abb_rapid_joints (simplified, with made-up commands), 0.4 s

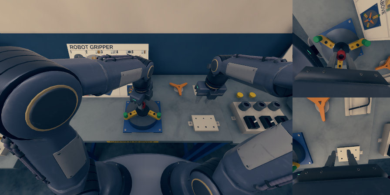R joints -23 13 -30 110 -16 58 3, 395 -273 122, 0 0 -100, -1 -100 0, 35. L joints -63 33 -36 105 1 58 89, 377 17 126, 0 0 -100, 86 -51 0, 28. Torso joints 502. Base. Head 0 54. Camera 45 -1 645, 58 0 -81, 0 -100 0
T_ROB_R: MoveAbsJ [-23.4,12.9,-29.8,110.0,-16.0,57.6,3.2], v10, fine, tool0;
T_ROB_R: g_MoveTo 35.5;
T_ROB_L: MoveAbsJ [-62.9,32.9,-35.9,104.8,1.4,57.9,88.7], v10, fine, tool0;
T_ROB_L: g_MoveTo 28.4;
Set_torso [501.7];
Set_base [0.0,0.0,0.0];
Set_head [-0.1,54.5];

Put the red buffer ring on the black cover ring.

T_ROB_L: MoveAbsJ [-61.1,35.5,-34.9,107.3,2.5,52.7,87.6], v80, fine, tool0;
T_ROB_L: g_MoveTo 0.3;
